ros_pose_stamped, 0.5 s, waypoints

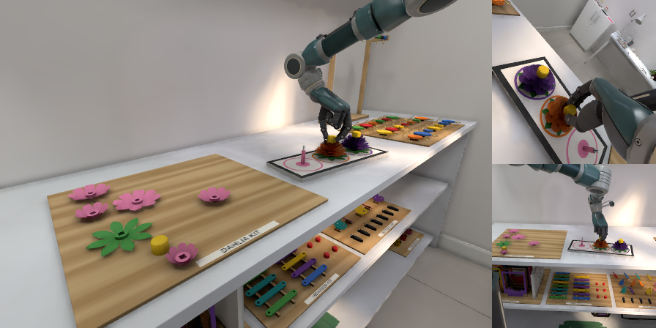R 309 -577 78, 0 0 -100, -100 -4 0, 19, tips 15 28 124, 24 61 126, 6 62 125, -10 43 56, -22 42 51. Base. Camera 100 158 261, 54 -77 -35, -82 -57 -2
pose: {position: {x: 0.3092, y: -0.5773, z: 0.0785}, orientation: {x: 0.722, y: -0.692, z: -0.002, w: 0.002}}
gripper: {position: 0.0187}
thumb: {thumb_x: 0.0150, thumb_y: 0.0280, thumb_z: 0.1243}
index: {index_x: 0.0240, index_y: 0.0608, index_z: 0.1258}
middle: {middle_x: 0.0060, middle_y: 0.0624, middle_z: 0.1252}
ring: {ring_x: -0.0103, ring_y: 0.0428, ring_z: 0.0558}
little: {little_x: -0.0219, little_y: 0.0422, little_z: 0.0506}
base: {forward: 0.0000, left: 0.0000, turn_left: 0.000}

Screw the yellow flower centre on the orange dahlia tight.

pose: {position: {x: 0.3099, y: -0.5771, z: 0.0786}, orientation: {x: 0.720, y: -0.694, z: -0.003, w: 0.001}}
gripper: {position: 0.0255}
thumb: {thumb_x: 0.0146, thumb_y: 0.0237, thumb_z: 0.1243}
index: {index_x: 0.0242, index_y: 0.0639, index_z: 0.1260}
middle: {middle_x: 0.0060, middle_y: 0.0653, middle_z: 0.1257}
ring: {ring_x: -0.0104, ring_y: 0.0430, ring_z: 0.0555}
little: {little_x: -0.0212, little_y: 0.0414, little_z: 0.0512}
